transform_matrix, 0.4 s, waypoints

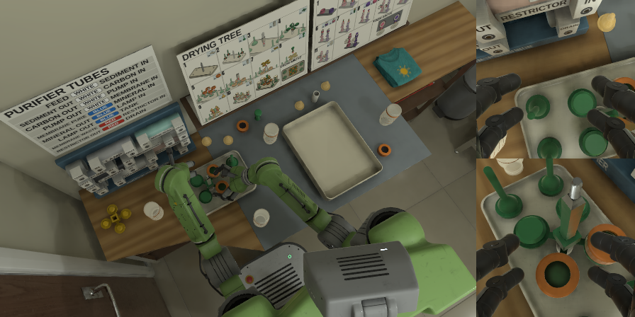R 502 79 125, 34 58 -74, 87 -50 0, 65, tips 18 -40 147, 18 40 146, -18 40 146, -18 -40 146. L 602 191 193, 40 -11 -91, -28 -96 -1, 64, tips 18 40 147, 18 -40 146, -18 -40 146, -18 40 146. Base. Camera 170 171 1397, 29 -15 -95, -47 -88 -1
right matrix: 0.369 0.866 0.337 0.502 0.644 -0.499 0.580 0.079 0.670 0.003 -0.742 0.125; gripper: 0.065; thumb: 0.018 -0.040 0.147; index: 0.018 0.040 0.146; middle: -0.018 0.040 0.146; ring: -0.018 -0.040 0.146
left matrix: 0.874 -0.276 0.401 0.602 -0.253 -0.961 -0.110 0.191 0.415 -0.005 -0.910 0.193; gripper: 0.064; thumb: 0.018 0.040 0.147; index: 0.018 -0.040 0.146; middle: -0.018 -0.040 0.146; ring: -0.018 0.040 0.146
base: 0.000 0.000 0.000

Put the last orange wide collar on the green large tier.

right matrix: 0.436 0.820 0.370 0.507 0.624 -0.572 0.533 0.047 0.649 -0.001 -0.761 0.179; thumb: 0.018 -0.041 0.147; index: 0.018 0.041 0.146; ring: -0.018 -0.041 0.146
left matrix: 0.749 -0.586 0.308 0.591 -0.542 -0.810 -0.222 0.140 0.380 -0.001 -0.925 0.235; thumb: 0.018 0.040 0.146
